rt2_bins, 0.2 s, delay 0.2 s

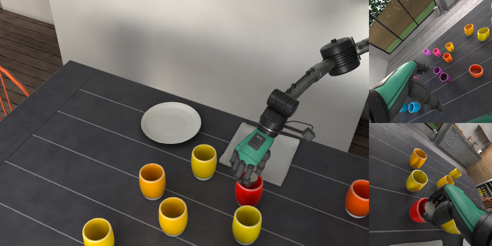R 607 -545 873, -1 0 -100, 94 -35 -1, 32, tips 15 23 124, 21 69 126, 4 71 125, -12 64 122, -28 66 109. L 424 -80 1160, 0 0 -100, -100 0 0, 96, tips 15 12 123, 21 -106 124, 4 -106 125, -13 -107 122, -28 -104 102. Camera 1415 -343 1858, -64 -32 -69, -45 89 0

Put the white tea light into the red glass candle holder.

0 128 128 128 128 128 128 176 128 119 130 128 134 130 128 132 129 128 128 128 128 128 128 128 128 128 128 128 128 0 128 128 128 128 128 128 128 128 128 128 128 128 128 128 128
